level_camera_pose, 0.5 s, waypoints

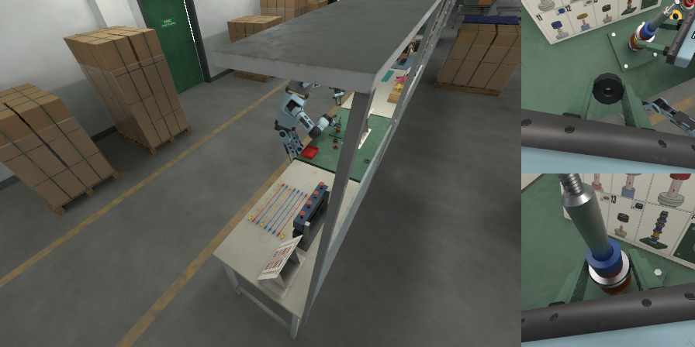R 770 1341 2096, 84 54 8, 9 0 -100, 55. L 795 1188 2288, 17 87 -45, -93 0 -36, 38. Base. Camera 2272, -5 69 72, 100 7 0
R693835774584554508509500400055 L699797822517587455407500464038 B500500500

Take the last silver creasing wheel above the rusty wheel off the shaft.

R693830774583555508509499400045 L699797822517587455407499464033
